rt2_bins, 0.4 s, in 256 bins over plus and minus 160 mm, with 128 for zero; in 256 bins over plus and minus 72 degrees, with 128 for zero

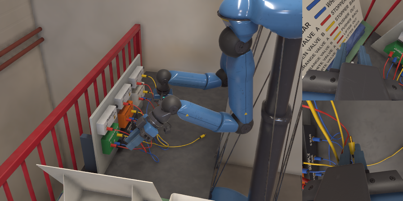R 429 -88 164, 10 -24 -97, -96 -29 -2, 12. L 430 402 310, 66 35 -67, 47 -88 0, 28. Base. Camera 32 1381 1157, 25 -81 -53, -96 -28 -3

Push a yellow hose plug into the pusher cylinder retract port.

0 139 199 161 132 121 175 255 128 128 128 128 128 128 178 128 128 128
